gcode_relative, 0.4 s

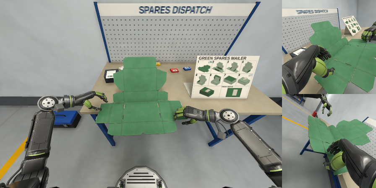R 388 -234 18, 15 35 -93, 39 84 38, 40, tips 15 19 125, 21 75 125, 4 74 125, -12 75 122, -28 77 109. L 441 221 104, 3 -59 -81, -78 49 -39, 40, tips 15 -19 124, 21 -74 125, 4 -74 125, -12 -75 122, -27 -77 110. Base. Head 0 45. Camera 102 0 532, 71 0 -71, 0 -100 0

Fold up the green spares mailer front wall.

T1 G91 G1 X0.0 Y0.2 Z-0.3 A0.0 B0.0 C0.0 S40.5
T2 G91 G1 X-37.5 Y-3.5 Z-14.1 A11.0 B-9.0 C-9.5 S40.5
